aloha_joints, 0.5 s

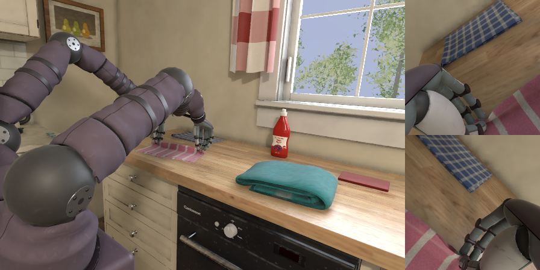R joints -19 67 20 59 -66 43 48, 775 133 32, -1 0 -100, 97 24 -1, 0, tips 15 32 140, 21 46 141, 3 43 141, -13 43 136, -27 45 121. L joints 1 35 -9 93 -51 19 44, 720 363 32, -1 0 -100, -97 -24 1, 0, tips 16 -33 140, 22 -46 141, 3 -42 140, -13 -43 136, -27 -45 121. Torso joints 506. Camera -65 -566 326, 76 62 -21, 64 -77 4
[0.015, 0.604, -0.160, 1.615, -0.894, 0.337, 0.775, 0.00, 0.016, -0.033, 0.140, 0.022, -0.046, 0.141, 0.003, -0.042, 0.140, -0.013, -0.043, 0.136, -0.027, -0.045, 0.121, -0.329, 1.168, 0.351, 1.028, -1.150, 0.743, 0.845, 0.00, 0.015, 0.032, 0.140, 0.021, 0.046, 0.141, 0.003, 0.043, 0.141, -0.013, 0.043, 0.136, -0.027, 0.045, 0.121, 0.506]

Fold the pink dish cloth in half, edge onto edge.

[0.039, 0.617, -0.120, 1.563, -0.874, 0.372, 0.741, 0.27, 0.015, -0.019, 0.140, 0.021, -0.065, 0.140, 0.004, -0.065, 0.141, -0.013, -0.065, 0.136, -0.027, -0.067, 0.121, -0.335, 1.202, 0.373, 0.943, -1.136, 0.775, 0.794, 0.27, 0.015, 0.018, 0.139, 0.021, 0.065, 0.140, 0.004, 0.065, 0.140, -0.013, 0.065, 0.136, -0.027, 0.067, 0.121, 0.506]
